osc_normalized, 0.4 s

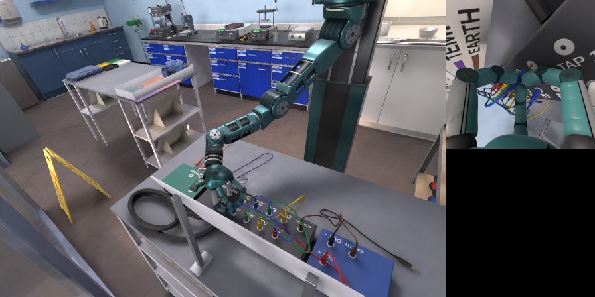R 697 -83 903, 22 62 -76, -96 -2 -29, 10, tips 0 -14 137, 10 6 135, -12 7 136. Base. Camera 1043 224 1503, -59 -54 -60, -59 79 -12

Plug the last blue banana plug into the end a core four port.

[-0.010, -0.032, -0.007, -0.062, 0.053, 0.008, 1.00, 0.000, 0.000, 0.000, -0.003, 0.002, -0.009, -0.006, 0.000, 0.004, 0.000, 0.000, 0.000]
